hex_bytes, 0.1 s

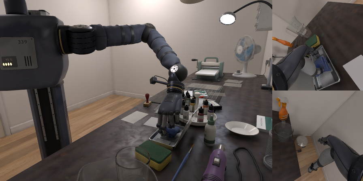R -263 10 248, 0 100 0, 21 0 -98, 96, tips 15 -12 123, 21 106 124, 4 106 125, -13 107 122, -28 104 102. L 107 304 546, 8 100 -4, 53 0 85, 41, tips 15 -17 125, 24 -73 125, 7 -73 125, -10 -40 66, -21 -39 59. Camera 336, -1 27 96, 100 3 0

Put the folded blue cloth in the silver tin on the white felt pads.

8008008008008008000008008008008008008008008008008008008008008008007FB8007D1800800800876800800800800800800800800800800800800800800800
